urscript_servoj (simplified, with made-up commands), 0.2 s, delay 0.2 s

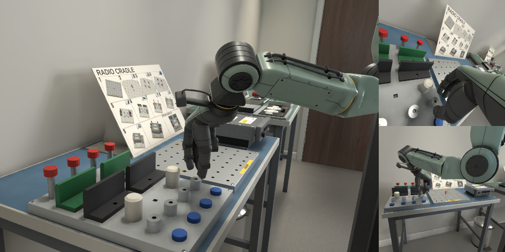R joints 11 -4 106 -37 -99 82, 420 -189 899, 0 1 -100, -17 -99 -1, 31, tips 19 31 149, 30 81 150, 9 81 150, -13 49 80. Torso joints 789. Base. Camera 737 384 1157, -44 -87 -24, -90 44 5
servoj([0.1926, -0.0760, 1.8560, -0.6475, -1.7269, 1.4237])
rq_move(187)
set_thumb([0.019, 0.031, 0.149])
set_index([0.030, 0.081, 0.150])
set_middle([0.009, 0.081, 0.150])
set_ring([-0.013, 0.049, 0.080])
set_torso([0.789])
set_base([0.000, 0.000, 0.0000])

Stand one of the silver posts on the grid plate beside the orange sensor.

servoj([0.1950, -0.0715, 1.7666, -0.6415, -1.6626, 1.4799])
rq_move(188)
set_thumb([0.019, 0.032, 0.149])
set_index([0.030, 0.082, 0.150])
set_middle([0.009, 0.080, 0.150])
set_ring([-0.013, 0.049, 0.079])
set_base([0.000, 0.000, 0.0004])
